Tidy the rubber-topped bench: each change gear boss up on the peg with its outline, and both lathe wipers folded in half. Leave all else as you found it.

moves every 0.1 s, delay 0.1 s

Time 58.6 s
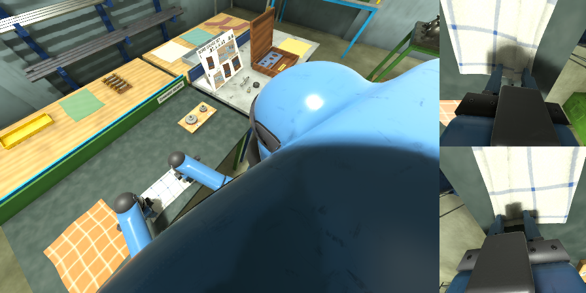C560 R458700316502600499426502567043e528652284 L417700273502600499574498432043e455652205

R505500494 L505500496
R505500495 L504500496
R505499496 L504499496
R505500496 L505499496
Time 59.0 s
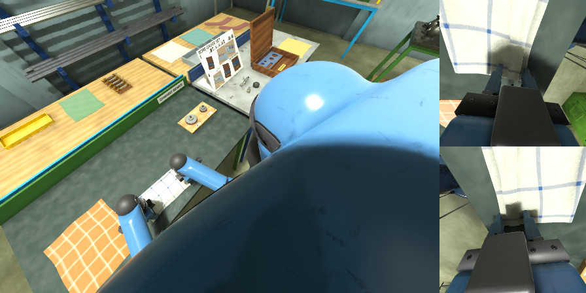C560 R460699313502600499426502567043e530652282 L419700271502600499574498432043e456652203

R505500496 L505500496
R505500496 L505500495
R504500495 L506500495
R505500495 L506500495
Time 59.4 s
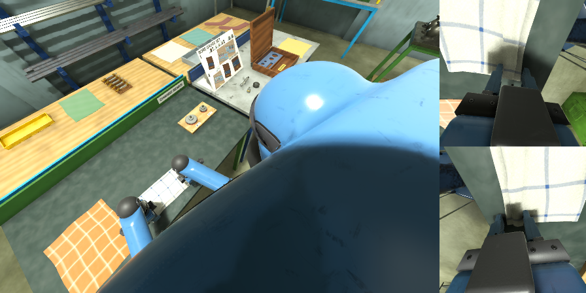C560 R462699312502600499426502567043e533652281 L421700269502600499574498432043e458652201

R506499496 L505500495
L503500496
hold
hold
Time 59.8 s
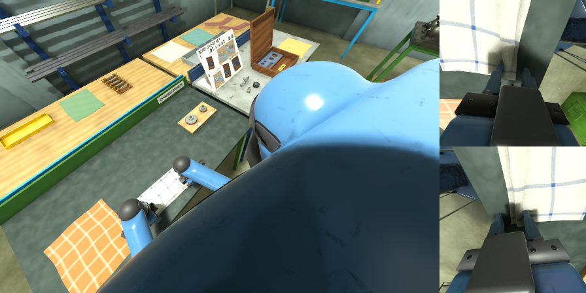C560 R464699310502600499426502567043e535652281 L423700267502600499574498432043e459652198

hold
R502500498 L501500499
R504500495 L503500497
R505500495 L505500496
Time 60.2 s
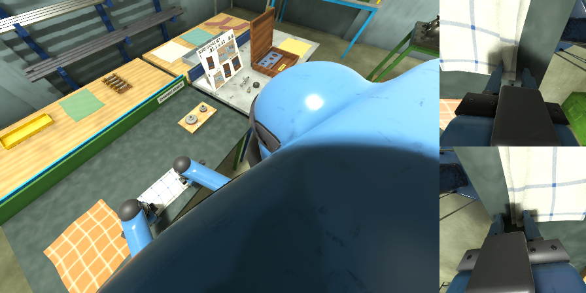C560 R464699310502600498426502567043e536652280 L423700267502600499574498432043e459652198

R505499495 L506500495
R504499495 L505500495
R504500496 L504500496
R504501496 L505500496
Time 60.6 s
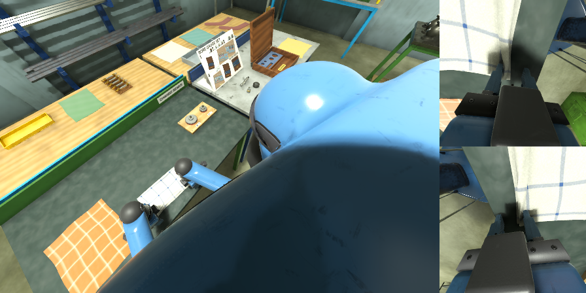C560 R466699308502600499426502567043e538652280 L425700265502600499574498432043e460652196

R504500496 L505500496
L503500497
R501500499
hold
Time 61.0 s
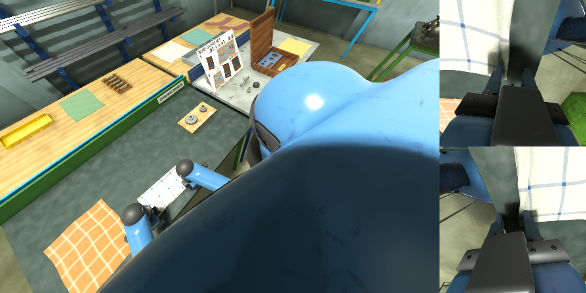C560 R467699306502600499426502567043e540651279 L427700264502600499574498432043e461651193

hold
L500500500
hold
R502499498 L502499498
R504499497 L504498496
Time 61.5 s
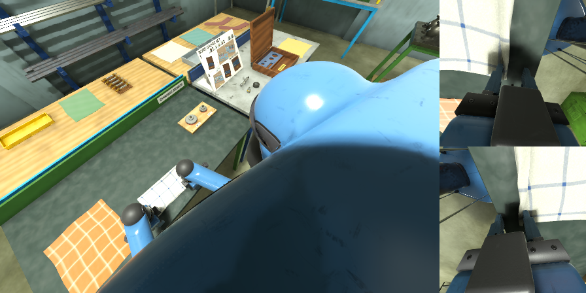C560 R468699306502600499426502567043e540651279 L427700263502600499574498432043e461651193

R505499496 L506498495
R505499495 L506498495
R504499495 L505499495
R504500496 L505499496
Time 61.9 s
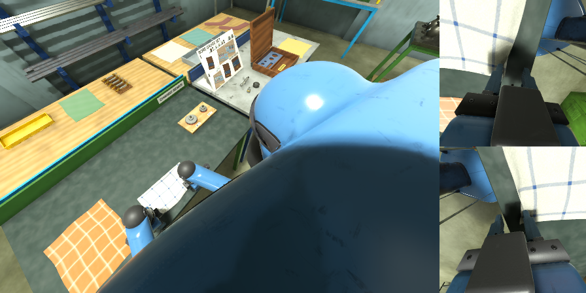C560 R470699304502600499426502567043e542651278 L429699261502600499574498432043e462651191

R505500496 L505499497
R505500495 L505499497
R505500495 L504500496
R504500496 L504500496
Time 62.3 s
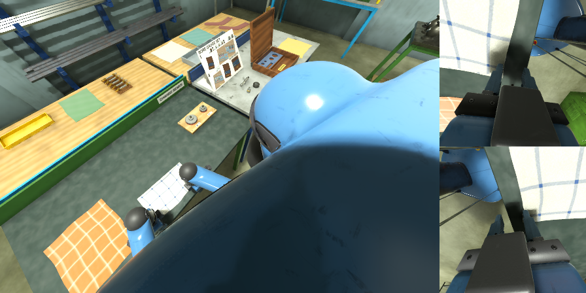C560 R472699302502600499426502567043e545651278 L432699260502600499574498432043e463651189

R502500497
hold
hold
R497495504501501501500 L499496502
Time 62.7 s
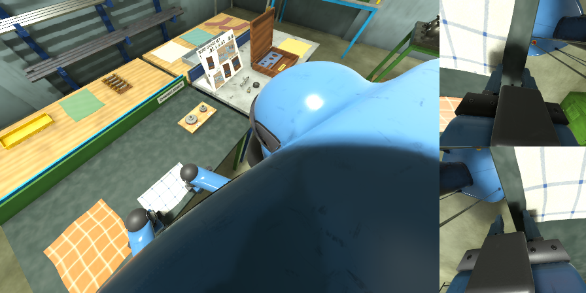C560 R472699301502600499426502567043e546650277 L432699259502600499574498432043e463650188

R494491507 L498492504501500501500
R489490509501500501500 L494490510
R483491511 L490490515
R477493513 L484493522
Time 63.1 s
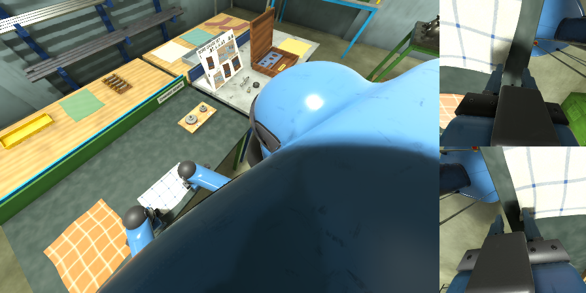C560 R469695305500600500427500568043e543651278 L430695263501600500574499432043e462651190

R472496515 L480496527
R468499516 L478499530
R468502517 L478501531500500501500
R470505516 L480504528
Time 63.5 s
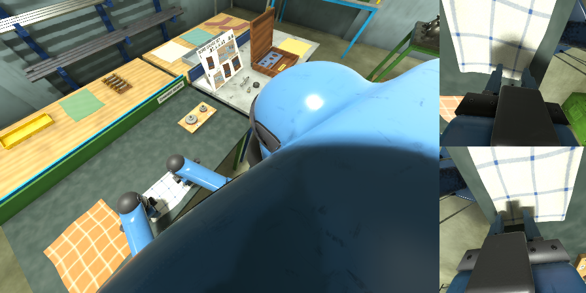C560 R456694311500600500427500568043e530652283 L422694274501600499574499432043e456652203

R474506513 L484506524
R481507509 L490508518
R488509506 L494509512
R495508503 L498508506
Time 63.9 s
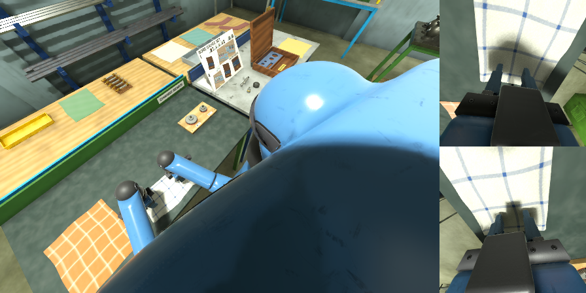C560 R446697316501600500426501568043e519652287 L416698284500600499574499432043e451651214

R500506500 L500506501
R501505499 L501504499
R500504500 L502503499
hold
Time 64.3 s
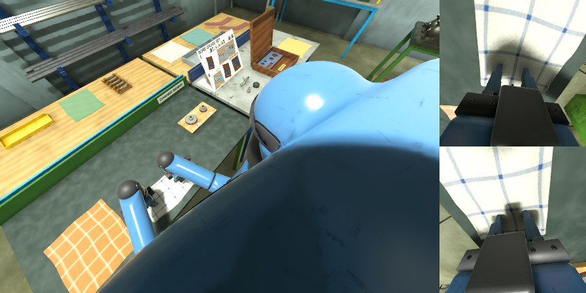C560 R445700317500600500426500568043e518651288 L415700285500600500574500432043e450651215

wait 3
R500501500
L500501500
hold
R500500500
hold
L499501501
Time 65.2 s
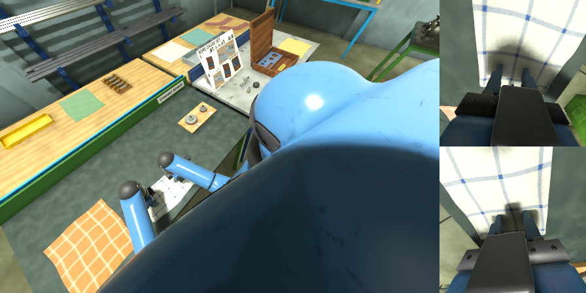C560 R445700317500600500427500568043e518651288 L415700285500600500574500432043e451651214

R498501502 L498501502
R497501503 L497501503
R496501504 L496501503
R496501504 L495501504
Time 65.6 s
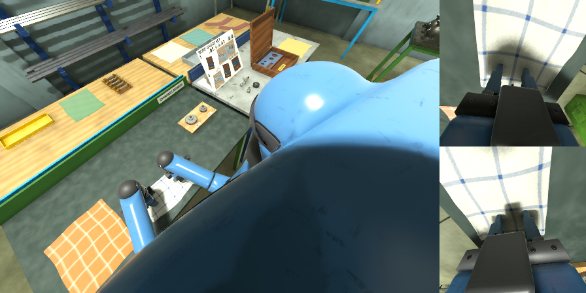C560 R444700318500600500426500568043e517651288 L415700286500600500574500432043e450651215

R496501504 L495501504
R496501504 L496501504
R495500504 L496500504
R496500503 L495501504
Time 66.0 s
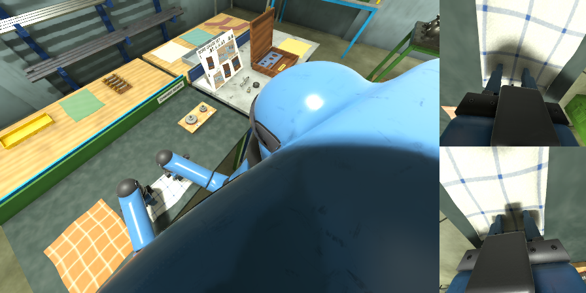C560 R443700319500600500427500568043e515651289 L413700287500600500574500432043e449651217

R498501502
hold
hold
R499495501 L500495500
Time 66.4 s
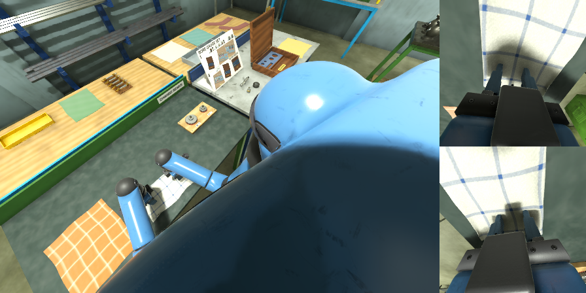C560 R442700320500600500426500568043e514651289 L412700288500600500574500432043e448651218

R498488503 L499489500
R497483503 L499484501
R497481503 L497481502
R494480508 L490480506
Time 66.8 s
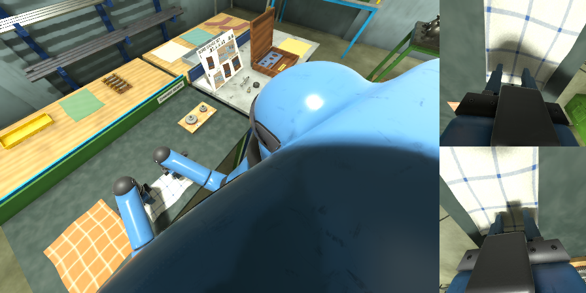C560 R441695321500600500426500568043e514651290 L412695288500600500574500432043e449651218

R490481515 L482481511
R484484523 L475485516
R479489529500500500491 L469489520500500500491
R477492531 L467491520
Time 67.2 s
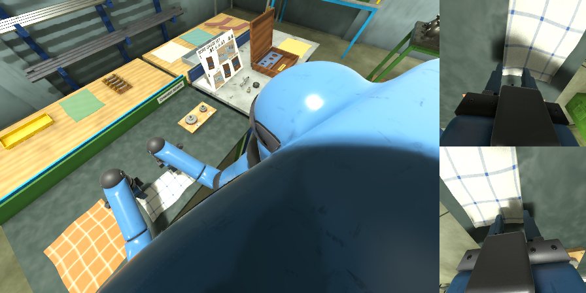C560 R435687329500600500427500568043e506649294 L403688294500600500574500432043e443649226

R476494531 L468491520
R477494530 L469492519
R478494530 L469493519
R479495529 L469494520
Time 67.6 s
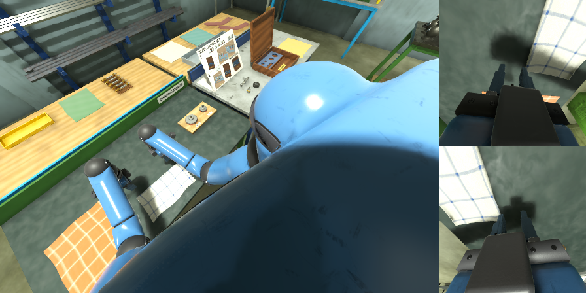C560 R425684342500600500427500568034e494643303 L389684302500600500574499432034e434643237

R478495526 L469496520
R478496525 L471498519
R479498523 L473499518
R481498520 L477499515
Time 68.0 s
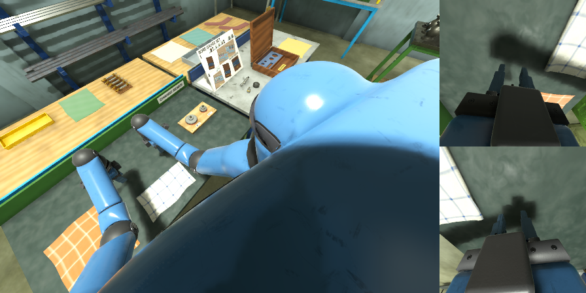C560 R415683354500600500427500568034e483635311 L375683311500600499574499432034e424634247

R483498517 L482498512
R487498513 L486498509
R492498510 L489499507
R496499505 L494499504
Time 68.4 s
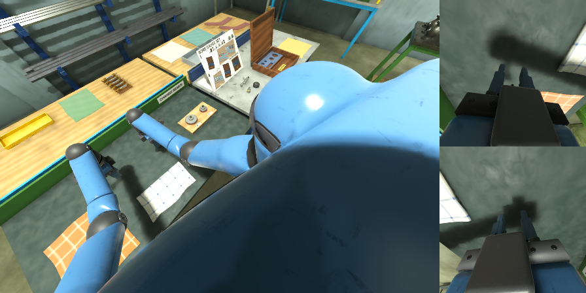C560 R409682361500600500427500568034e476627318 L367683316500600500574500432034e417627253

R499499501
hold
hold
hold
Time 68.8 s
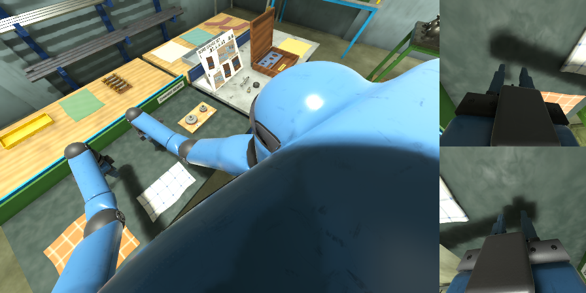C560 R408682362500600500427500568034e475625319 L366682317500600500574500432034e416625254

R500500500
B500502500
B499508501
B498516502
B497525504
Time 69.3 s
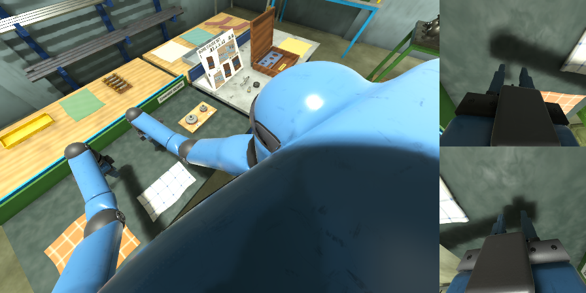C560 R408682362500600500427500568034e474625318 L366682316500600500574500432034e415625253

B496533505
B496540505
B495545506
B494550507
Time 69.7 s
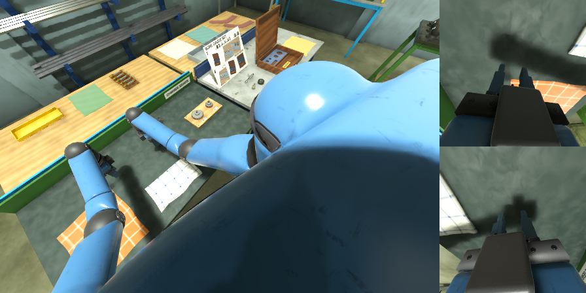C560 R408682362500600500427500568034e474625318 L366682317500600500574500432034e416625254

B494553507
B494556507
B493558508
B493558508
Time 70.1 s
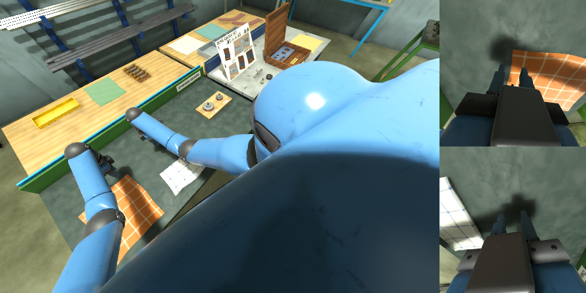C560 R408682362500600500427500568034e474625318 L366682317500600500574500432034e416625254

B494557508
B494555508
B494551507
B495546506
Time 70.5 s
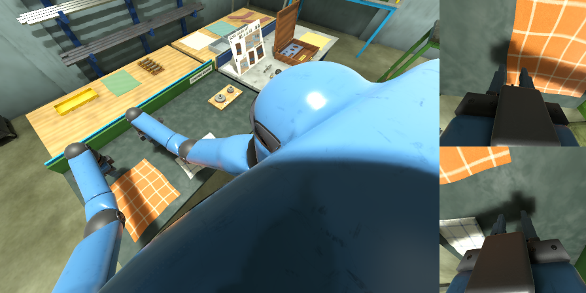C560 R408682363500600500427500568034e475625319 L367683317500600500574500432034e416625255

L502499501500500500500 B495540506
B496534505
B497527503
L501500501 B498519502
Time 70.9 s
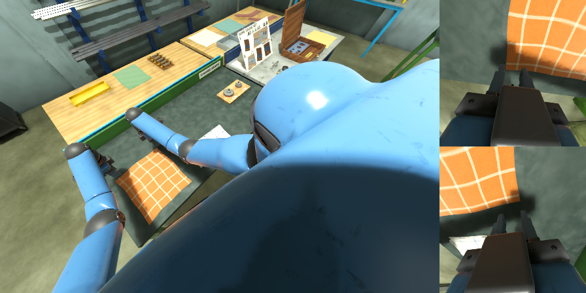C560 R408682363500600500427500568034e475625319 L367683317500600500574500432034e417625255

B499510502
hold
hold
hold
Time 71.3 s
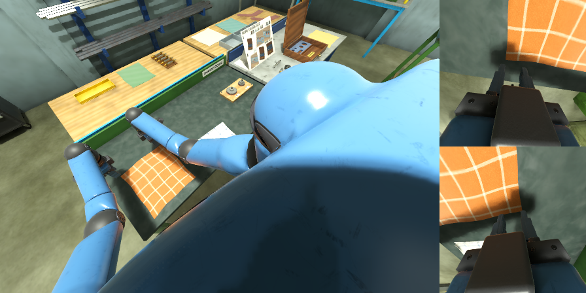C560 R408682363500600500427500568034e475625319 L367683317500600500574500432034e417625255

hold
hold
hold
hold
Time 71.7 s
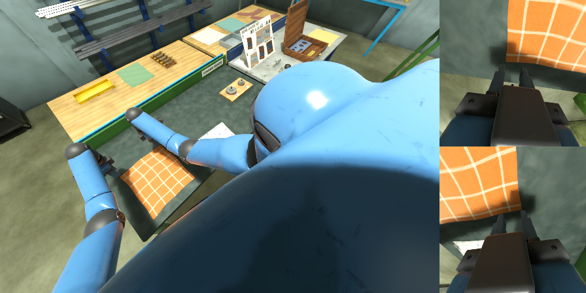C560 R408682362500600500427500568034e474625318 L366683317500600500574500432034e416625254

hold
hold
hold
R501502500 L501503500
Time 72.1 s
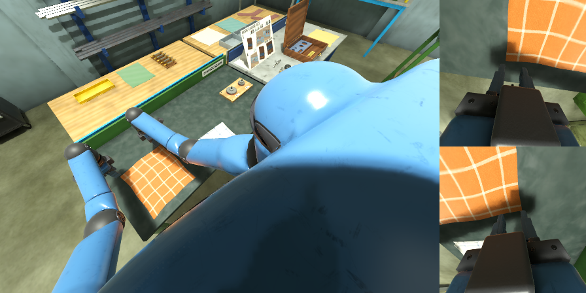C560 R408682362500600500427500568034e475625319 L366683317500600500574500432034e416625254

R501506501 L501506500
R501510502 L501510501
R501512503 L502513502
R501514503 L503515502
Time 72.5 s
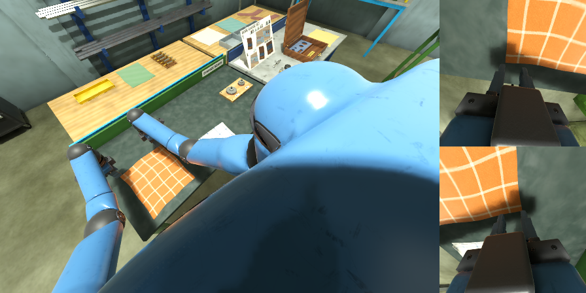C560 R408685363500600500427500568034e475625319 L367685317500600500574500432034e416625255

R501515503 L503517502
R501516502 L502517501
R501516501 L501517500
R500515500 L500515500
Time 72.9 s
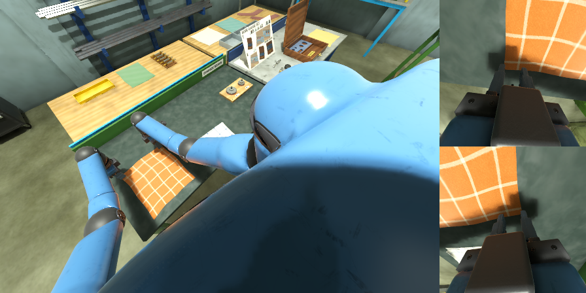C560 R409692364500600500427500568034e474624320 L368693318500600500574500432034e416625255

R500514500 L500513500
R500511500 L500510500
R500508499500499500500 L500507500
hold
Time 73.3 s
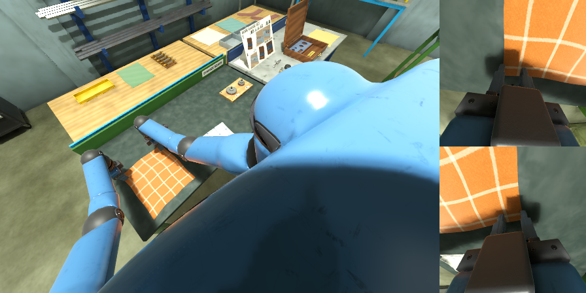C560 R409698364500600500427500568034e473623321 L368699318500600500574500432034e415623256

L500500499
hold
hold
hold
hold
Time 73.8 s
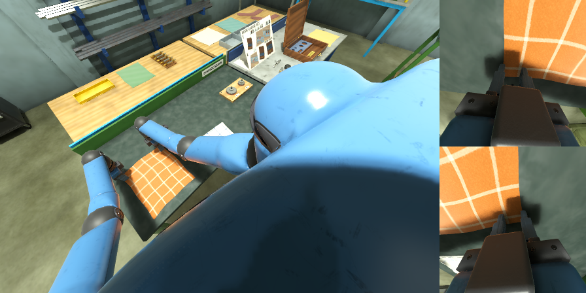C560 R409699364500600500426500567034e473623321 L368700318500600500574500432034e415623256

R500501500 L500501500
R500502500 L500502500
R500502500 L500502500
R500502500 L500502500
R500502500 L500503500
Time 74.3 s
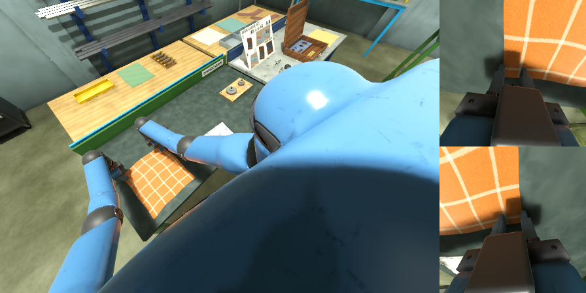C560 R409700364500600500426500567034e473622321 L368701318500600500574500432034e415623257

R500503500
hold
R500504500
R500503500
hold
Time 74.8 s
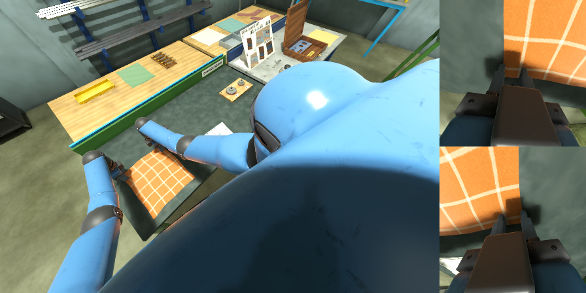C560 R408700364500600500426500567034e472622322 L367701318500600500574500432034e414622257

R500503500500500500490 L500503500500500500490
R500503500500500500490 L500503500500500500490
R500503500500500500490 L500503500500500500490
hold
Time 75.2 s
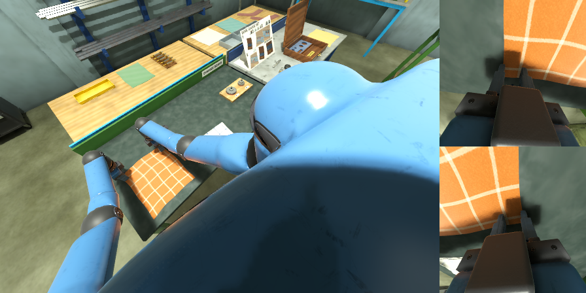C560 R408700364500600500426500567034e472622321 L367701318500600500574500432030e414623257

L500504500500500500490
R500503500499500500490 L500504500500500500490
R500503500499500500490 L500503500500500500490
R500503500500500500490
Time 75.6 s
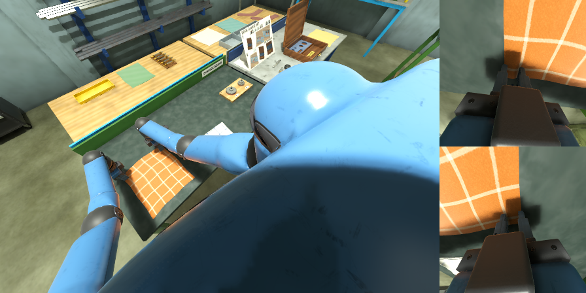C560 R408700364500600500426500567025e472622322 L367701318500600500574500432024e414623257

hold
R500503500500500499492 L500504500500500499493
R500503500500500499492 L500503500500500499493
L500503500500500500493
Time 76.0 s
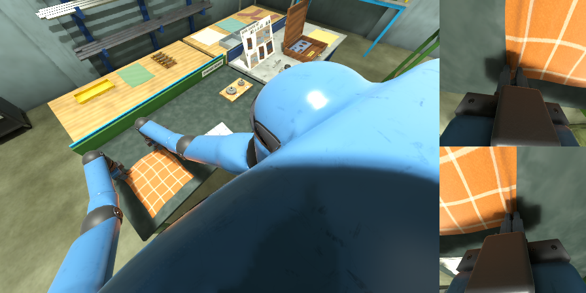C560 R408700365500600501426500567005e472622322 L367701318500600500574500432015e414622257

R501503499499500500495
L501504499500500500495
hold
R501504499 L500503499
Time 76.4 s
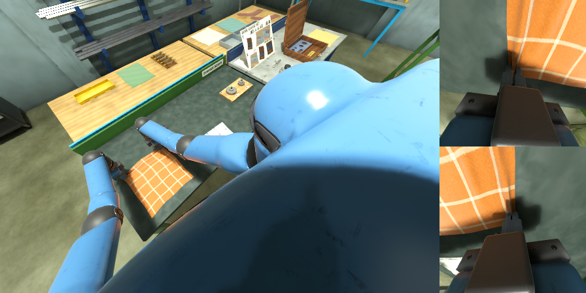C560 R408700364500600500426500567002e472622321 L367701318500600500574501432008e415623257

hold
R501503499
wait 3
R501504499
hold
hold
R501501499 L501501499499500500500
R502498498 L503498498
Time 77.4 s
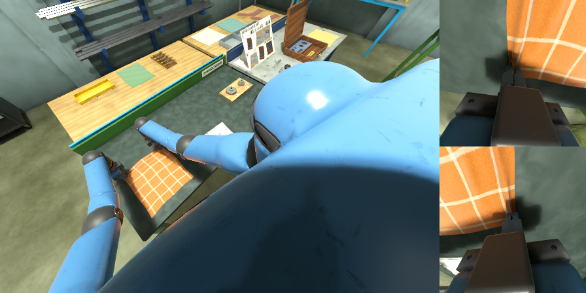C560 R408700364500600500426500567002e472622322 L367701318500600501574500432007e415623257

R503494497 L503494497
R503490496501500500500 L503490497
R505488495501500501500 L504488496
R506487495501500501500 L506487495501500501500
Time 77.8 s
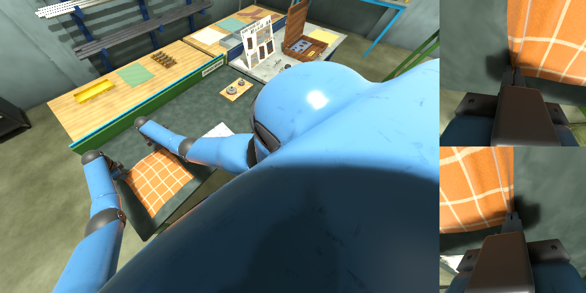C560 R409698363500600500426500567002e475625319 L369698317500600500574500432007e417625255

R506487494501500501500 L507486495501500502500
R506486493502500502500 L508486494501500502500
R508485492502500502500 L509486492502500502500
R510485490502500503500 L510485490503500503500
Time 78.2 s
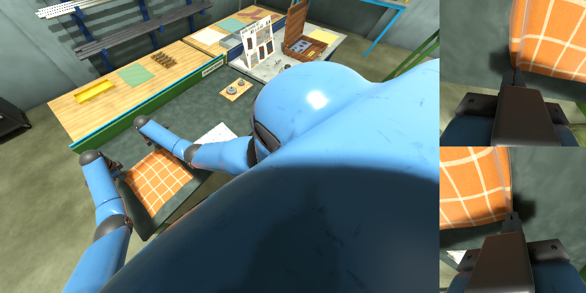C560 R412692361497600503426496567002e480631315 L372692315497600501574503433007e421631250

R513485489503500503500 L511484488503500504500
R515486488504500504500 L512485487503500504500
R516487487504500504500 L515486485504500503500
R517488485503500504500 L518487484504500503500
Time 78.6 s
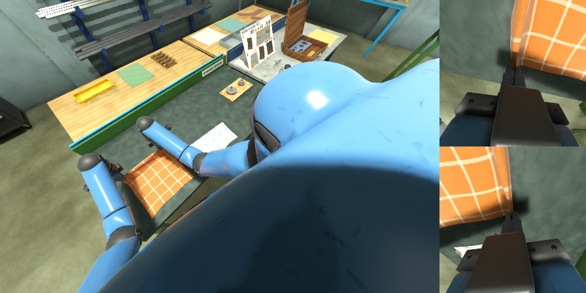C560 R417685356492599507427489567002e488638309 L376685310492599506573510433007e428639242

R518490484503500503500 L519489483503500503500
R520492483503500503500 L519492481502500503500
R522494481502500502500 L520495480501500502500
R523497480 L522497480501500501500
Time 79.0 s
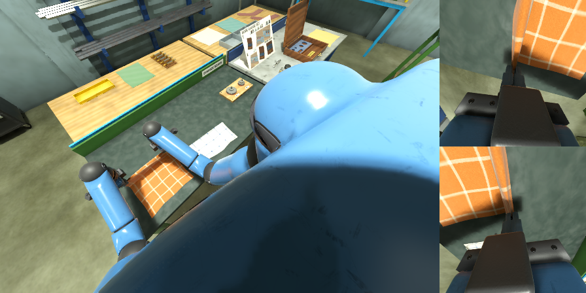C560 R425680349487598512427482566002e499645302 L385680302487598512573518434007e436645232

R523499479 L521500481500500500500
R522501479499500499500 L519502481498500499500
R520504481498500497500 L519504482497500498500
R520507483497500496500 L519506483497500497500
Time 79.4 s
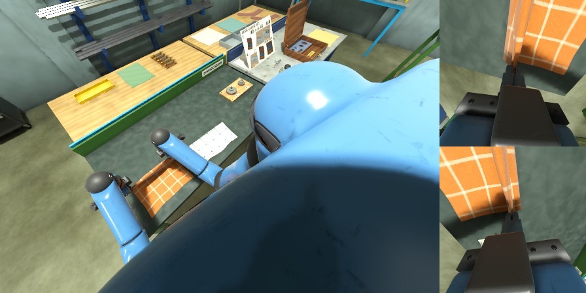C560 R435680339486598513427481566002e508649295 L394680293486598512573518434007e443649224

R519510484496500496500 L518509483496500495500
R517512484496500496500 L517510483496500495500
R515512485496500496500 L515511484496500496500
R513513487496500495500 L514513486496500496500
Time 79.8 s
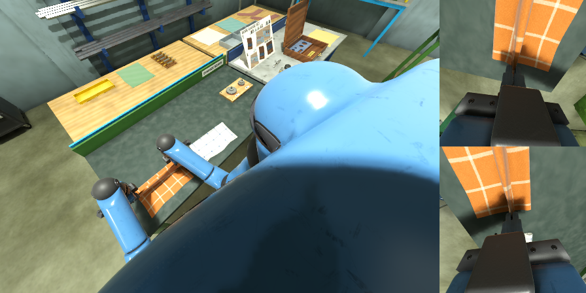C560 R444684332492599507427489567002e515651291 L402683286492599507574510433007e447651218

R512515489496500495500 L512515489496500495500
R510515490497500496500 L511516491496500496500
R509514491497500497500 L510515492497500497500
R509513492498500498500 L509514492498500498500
